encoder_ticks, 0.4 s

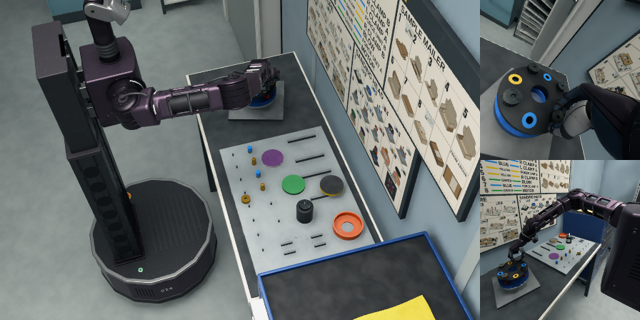R joints 103 21 -125 91 -86 24 -166, 538 30 119, 0 1 -100, 56 83 1, 21, tips 13 22 105, 20 54 106, 5 56 105, -9 34 56, -17 33 50. Torso joints 590. Base. Camera 129 -1400 1577, 12 61 -78, 96 -28 -7
3224,2288,631,3084,1074,2320,161,21,13,22,105,20,54,106,5,56,105,-9,34,56,-17,33,50,590,0,0,2048

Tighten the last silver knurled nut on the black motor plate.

3212,2289,655,3131,812,2396,519,3,14,36,101,19,44,103,5,49,103,-9,34,53,-18,33,48,592,0,0,2048
